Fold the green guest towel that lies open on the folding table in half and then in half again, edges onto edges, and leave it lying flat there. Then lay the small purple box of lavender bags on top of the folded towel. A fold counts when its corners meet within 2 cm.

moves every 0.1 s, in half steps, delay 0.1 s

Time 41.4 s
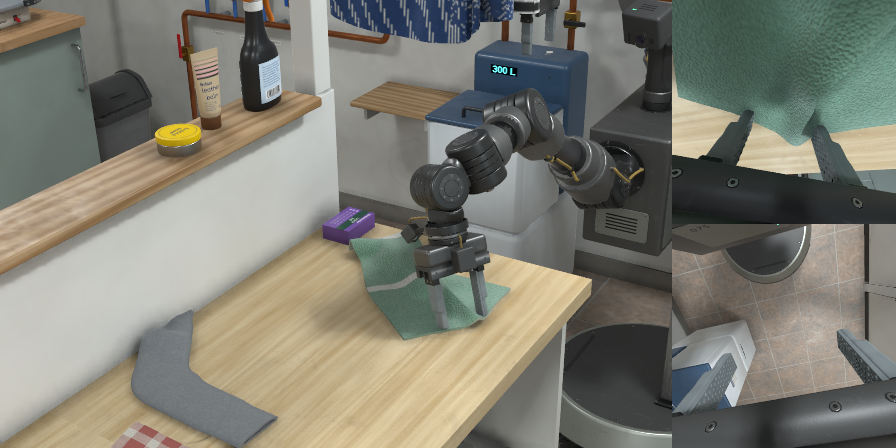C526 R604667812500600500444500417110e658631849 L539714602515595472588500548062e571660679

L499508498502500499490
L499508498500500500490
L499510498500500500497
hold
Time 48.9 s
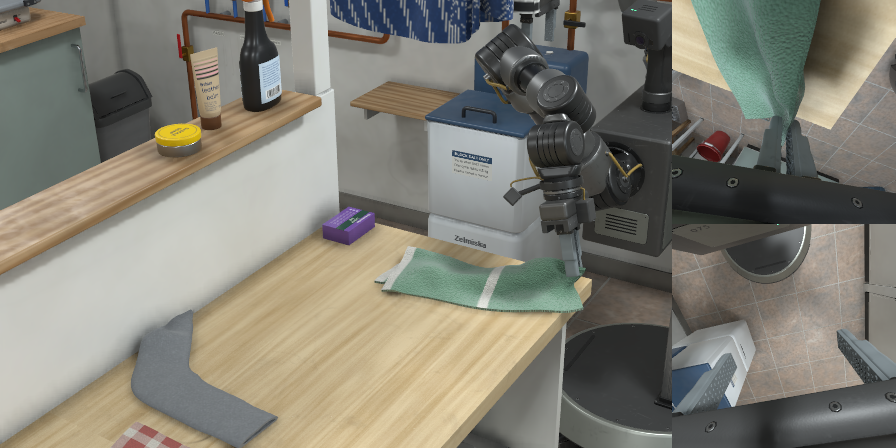C526 R604667812500600500444500417110e658631849 L587703624515594469552519584007e572640713

L472428512495498491500
L466430511494500491500
L462432512492500492500
L461434515492502494500
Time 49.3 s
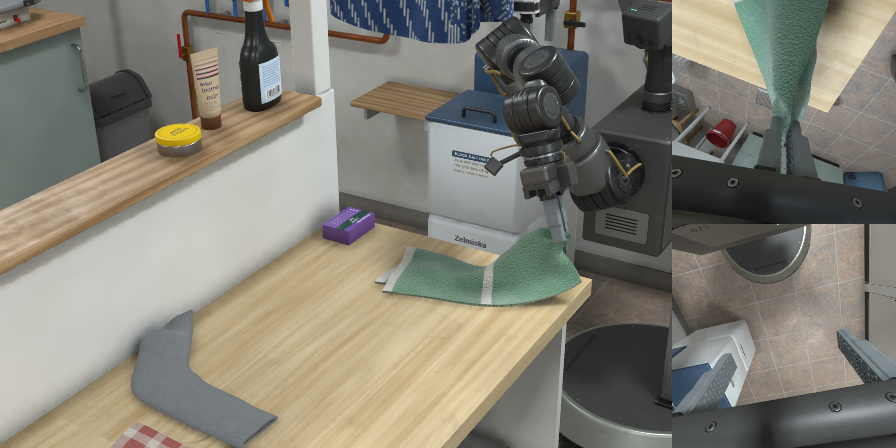C526 R604667811500600500444500417110e658631849 L581690626521592466553519583007e573639718

L458436513494502493500
L455436510494504491500
L452438505494506491500
L452442505494506491500
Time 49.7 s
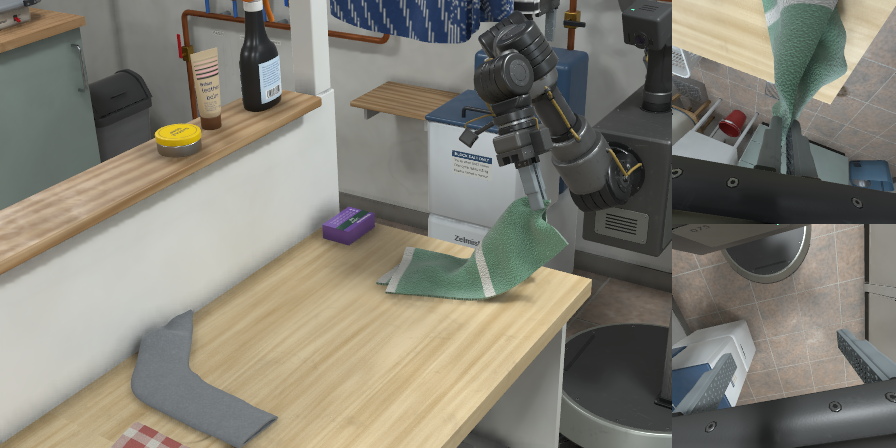C526 R604667812500600500444500417110e658631849 L570675629525588460556520580007e575637721

L455448504496506493500
L464458504496506493500
L480476501
hold
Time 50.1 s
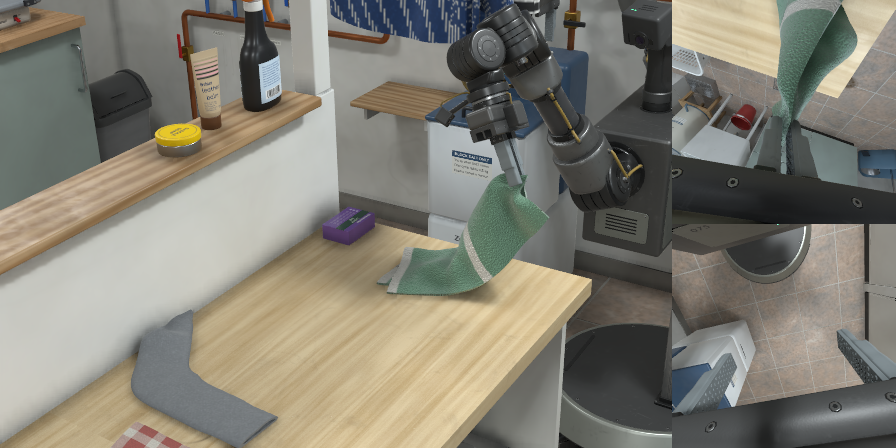C526 R604667812500600500444500417110e658631849 L563667629528586456560520578007e577636719

hold
L500500500
hold
hold
